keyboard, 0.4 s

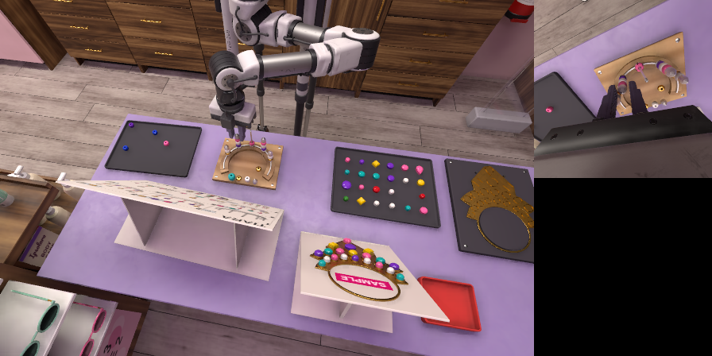R -96 631 501, 0 100 0, 94 0 -33, 22. Base. Camera 714, -1 87 49, 100 1 0

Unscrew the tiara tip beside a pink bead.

> s1 e28 x22
